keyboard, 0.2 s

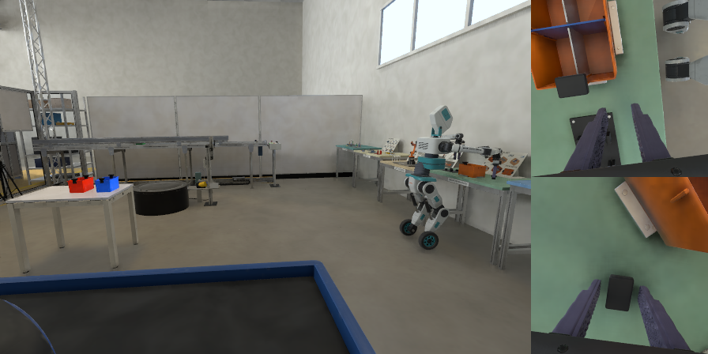R 2394 559 2845, 0 100 0, 63 0 78, 56. L 2216 413 3180, 0 100 0, -100 0 -8, 36. Base. Camera 596, 0 19 98, 100 1 0

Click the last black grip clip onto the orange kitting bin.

R> x36
